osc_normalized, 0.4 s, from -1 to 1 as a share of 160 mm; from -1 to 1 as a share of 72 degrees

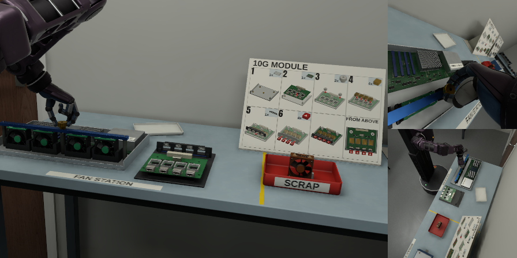R 500 -102 96, 0 0 -100, 55 -83 0, 19, tips 13 23 104, 20 54 105, 4 54 104, -9 36 47, -18 35 43. Base. Camera -508 -593 447, 94 12 -31, 14 -99 5

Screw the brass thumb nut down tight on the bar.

[0.002, -0.001, 0.000, 0.001, -0.001, 0.014, 0.90, -0.014, -0.090, 0.042, 0.010, 0.053, 0.016, 0.001, 0.048, 0.020, 0.000, 0.000, 0.000, 0.000, 0.000, 0.000, 0.000, 0.000, 0.000]
